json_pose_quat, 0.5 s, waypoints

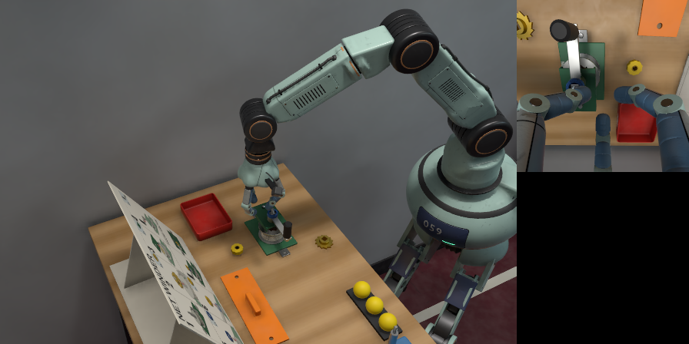R 425 -323 134, 0 0 -100, 61 -79 0, 31, tips 0 -23 146, 20 12 145, -21 12 145. Base. Camera 1207 342 1118, -58 -49 -65, -65 76 0
{"arm": {"position": [0.425, -0.323, 0.134], "rotation": [0.002, -0.947, -0.323, -0.001], "gripper": 0.031, "thumb": [0.000, -0.023, 0.146], "index": [0.020, 0.012, 0.145], "middle": [-0.021, 0.012, 0.145]}, "base": [0.000, 0.000, 0.000]}

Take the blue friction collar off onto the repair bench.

{"arm": {"position": [0.385, -0.310, 0.094], "rotation": [0.005, -0.947, -0.322, 0.003], "gripper": 0.036, "thumb": [0.000, -0.027, 0.146], "index": [0.023, 0.013, 0.147], "middle": [-0.023, 0.013, 0.146]}}
